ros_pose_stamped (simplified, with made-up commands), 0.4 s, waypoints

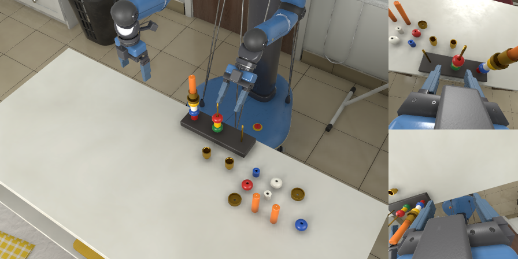R 638 2 206, 0 0 -100, 0 -100 0, 94. L 498 283 116, 70 10 -70, 13 -99 -1, 58. Camera 1276 888 1217, -44 -44 -78, -67 74 -4
right_pose: {position: {x: 0.6379, y: 0.0018, z: 0.2062}, orientation: {x: 1.000, y: 0.000, z: 0.000, w: 0.000}}
right_gripper: {position: 0.0940}
left_pose: {position: {x: 0.4977, y: 0.2833, z: 0.1163}, orientation: {x: -0.921, y: -0.059, z: -0.384, w: 0.029}}
left_gripper: {position: 0.0579}

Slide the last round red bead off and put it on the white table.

right_pose: {position: {x: 0.6382, y: 0.0021, z: 0.2060}, orientation: {x: 1.000, y: 0.000, z: 0.000, w: 0.000}}
left_pose: {position: {x: 0.5343, y: 0.2752, z: 0.0997}, orientation: {x: -0.922, y: -0.057, z: -0.382, w: 0.023}}
